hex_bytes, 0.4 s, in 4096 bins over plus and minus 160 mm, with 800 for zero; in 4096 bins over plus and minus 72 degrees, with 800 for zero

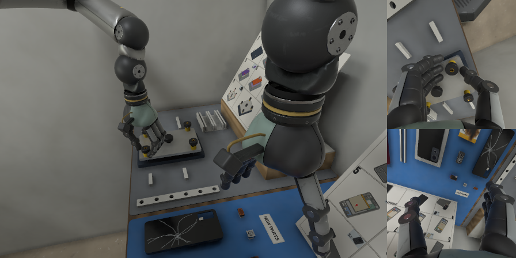R 99 271 225, 0 100 0, -57 0 82, 126, tips 0 -75 145, 23 74 147, 0 74 147, -23 74 147. L -160 396 551, 0 100 0, -95 0 33, 32, tips 0 25 145, 23 -24 146, 0 -24 146, -23 -24 147. Base. Camera 464, -3 53 85, 100 5 0

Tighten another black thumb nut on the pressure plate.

8008008008008008000008008008008008008008008008008008008007FB80380280380032CD7C8007BA80680083780180085580180083B806800800800
